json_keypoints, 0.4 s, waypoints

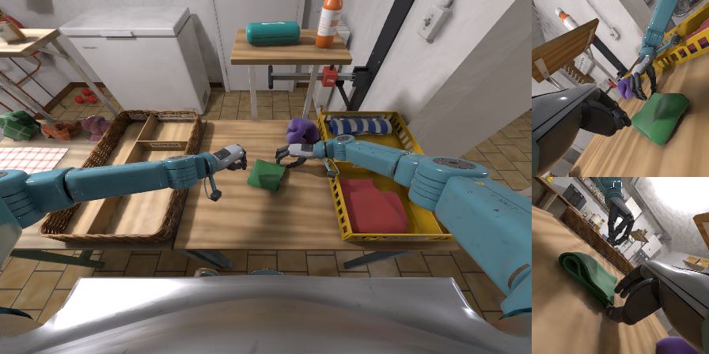R 547 -70 26, 10 49 -87, 18 85 50, 29, tips 15 25 124, 21 69 125, 4 69 125. L 483 78 97, 29 -24 -93, -71 59 -38, 0, tips 13 -51 120, 22 -43 123, 3 -51 126. Base. Head 0 57. Camera 127 0 581, 54 0 -84, 0 -100 0
{"right": {"points": [535.0, -128.9, 129.6, 542.7, -91.1, 13.4, 551.8, -49.3, 38.1], "thumb": [15.2, 24.6, 124.3], "index": [20.8, 68.6, 125.2], "middle": [4.1, 69.4, 125.1]}, "left": {"points": [448.4, 107.1, 208.6, 475.9, 83.9, 93.7, 490.2, 72.1, 101.3], "thumb": [13.4, -51.2, 120.5], "index": [22.0, -43.0, 122.8], "middle": [3.3, -51.1, 125.6]}, "base": [0.0, 0.0, 0.000], "head": [0.001, 1.000]}

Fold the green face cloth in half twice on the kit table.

{"right": {"points": [535.5, -123.0, 131.3, 543.1, -85.3, 15.0, 552.3, -43.5, 39.6], "thumb": [15.3, 24.1, 124.3], "middle": [4.1, 69.1, 125.1]}, "left": {"points": [448.5, 107.3, 208.4, 476.0, 84.0, 93.5, 490.3, 72.3, 101.1], "thumb": [18.2, -65.7, 113.0], "index": [19.5, -34.0, 118.0], "middle": [5.2, -41.5, 120.7]}, "base": [0.0, -0.1, 0.000]}
